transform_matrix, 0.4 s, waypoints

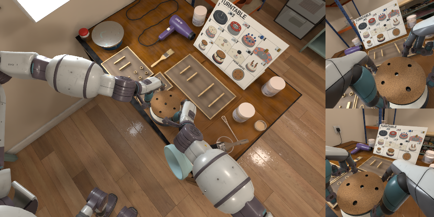R 756 -87 867, 7 48 -88, 99 -13 1, 60, tips 19 3 154, 20 110 155, 9 56 78. L 772 38 865, -1 -15 -99, -99 13 -1, 59, tips 20 -3 154, 20 -108 155, 9 -56 79. Base. Camera 481 -184 1695, 29 18 -94, 51 -86 -1
right matrix: 0.115 0.991 0.070 0.756 0.868 -0.135 0.478 -0.087 0.483 0.006 -0.875 0.867; gripper: 0.060; thumb: 0.019 0.003 0.154; index: 0.020 0.110 0.155; middle: 0.009 0.056 0.078
left matrix: -0.129 -0.992 -0.006 0.772 -0.980 0.128 -0.149 0.038 0.149 -0.013 -0.989 0.865; gripper: 0.059; thumb: 0.020 -0.003 0.154; index: 0.020 -0.108 0.155; middle: 0.009 -0.056 0.079
base: 0.000 0.000 0.000

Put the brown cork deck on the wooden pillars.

right matrix: 0.117 0.991 0.072 0.756 0.866 -0.137 0.480 -0.084 0.486 0.006 -0.874 0.865; gripper: 0.045; thumb: 0.026 0.011 0.155; index: 0.021 0.105 0.156; middle: 0.009 0.055 0.079
left matrix: -0.136 -0.991 -0.008 0.771 -0.979 0.136 -0.152 0.035 0.152 -0.013 -0.988 0.863; gripper: 0.044; thumb: 0.023 -0.010 0.155; index: 0.023 -0.098 0.156
